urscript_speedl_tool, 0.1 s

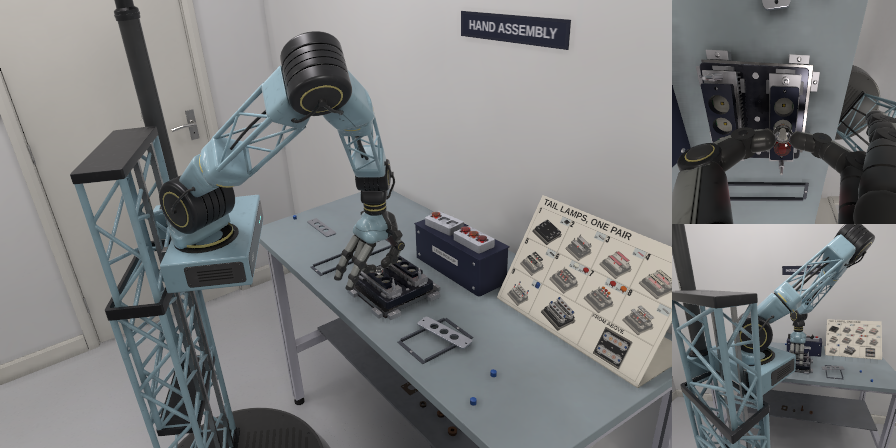R 33 840 1346, -2 100 -2, -86 -3 -51, 18, tips 0 -23 158, 30 110 168, 0 18 160, -30 110 168. Base. Camera 936, -5 46 89, 99 10 0

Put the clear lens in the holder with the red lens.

speedl(in_tool([-0.003, -0.005, 0.018, 0.00, 0.00, 0.00]), a=5)
rq_move(250)
set_thumb([0.000, 0.000, 0.000])
set_index([0.000, 0.000, 0.000])
set_middle([0.000, 0.000, 0.000])
set_ring([0.000, 0.000, 0.000])
set_base([0.000, 0.000, 0.00])
